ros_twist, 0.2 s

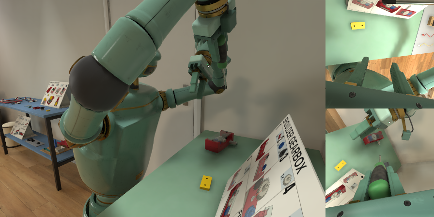R 502 -63 437, 1 71 -70, 34 66 67, 30. L 409 32 310, 0 -53 -85, -18 -83 52, 45. Base. Camera 609 -585 399, -47 86 -22, 88 48 -2

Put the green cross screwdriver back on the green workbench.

right_twist: {linear: {x: 0.000, y: 0.000, z: 0.000}, angular: {x: 0.00, y: 0.00, z: 0.00}}
right_gripper: {position: 0.020}
left_twist: {linear: {x: 0.100, y: 0.019, z: 0.144}, angular: {x: -0.49, y: -0.83, z: -1.14}}
left_gripper: {position: 0.045}
cmd_vel: {linear: {x: 0.000, y: 0.000}, angular: {z: 0.00}}
